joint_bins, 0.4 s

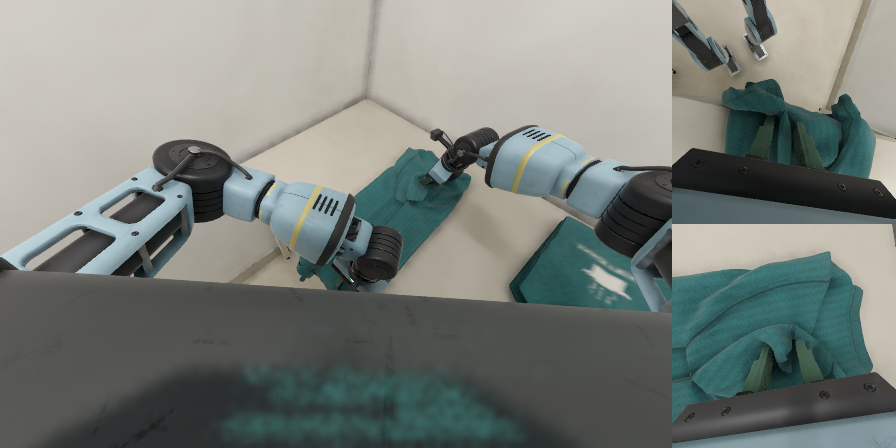R joints 95 32 -100 60 -95 44 -21, 677 -259 836, 39 16 -91, 75 -63 21, 33. L joints 95 1 -110 103 77 -87 -116, 303 -8 824, -2 24 -97, 66 73 17, 28. Torso joints 468. Base. Camera 142 5 1372, 53 4 -85, 7 -100 0

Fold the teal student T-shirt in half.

137 134 127 141 126 137 135 90 137 134 136 139 136 128 141 81 127 128 128 128
